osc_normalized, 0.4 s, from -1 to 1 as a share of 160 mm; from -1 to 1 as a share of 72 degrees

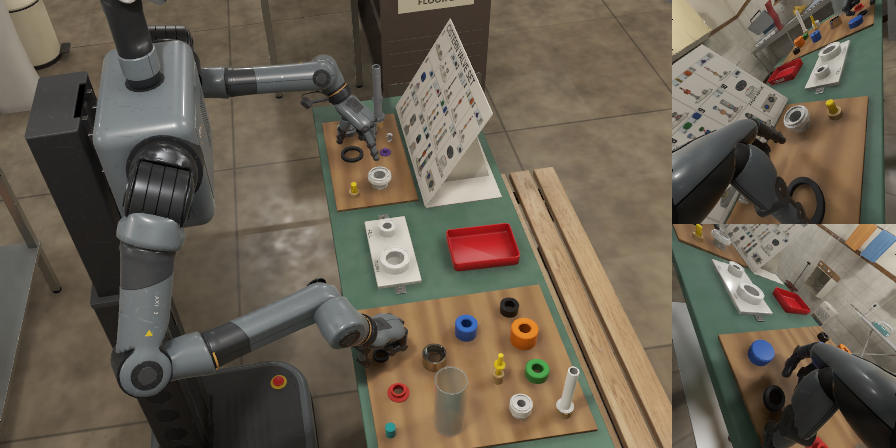R 407 -256 21, 0 0 -100, 87 48 0, 38, tips 17 6 121, 27 78 111, 6 44 75, -13 40 67. L 461 373 46, 0 0 -100, -75 66 0, 71, tips 17 13 122, 29 -105 124, 6 -44 75, -13 -40 67. Base. Camera 283 -1166 1310, 4 71 -70, 99 -14 -8

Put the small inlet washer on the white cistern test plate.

[0.000, 0.007, -0.090, 0.000, 0.000, 0.000, 0.35, 0.001, 0.018, -0.018, 0.004, -0.002, 0.006, 0.000, 0.003, -0.004, -0.001, 0.002, -0.008, 0.000, 0.000, 0.000, 0.000, 0.000, 0.000, -0.49, 0.000, 0.000, 0.000, 0.000, 0.000, 0.000, 0.000, 0.000, 0.000, 0.000, 0.000, 0.000, 0.000, 0.000, 0.000]
